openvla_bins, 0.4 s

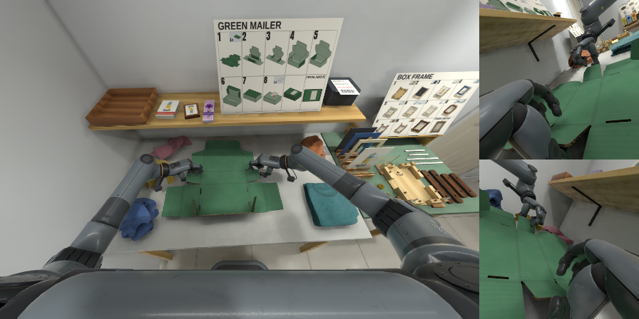R 81 60 789, -47 55 69, -80 -60 -7, 18, tips 17 22 108, 26 70 109, 6 44 75, -13 40 66. L -208 79 776, 47 49 74, -72 69 0, 17, tips 18 -23 107, 26 -69 109, 6 -44 75, -13 -40 67. Base. Head 0 53. Camera 714, 0 -60 -80

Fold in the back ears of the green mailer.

107 121 116 129 134 125 46 128 128 128 128 128 128 128 128 128 128 128 128 152 119 118 127 122 131 44 128 128 128 128 128 128 128 128 128 128 128 128 128 128 128 128 128
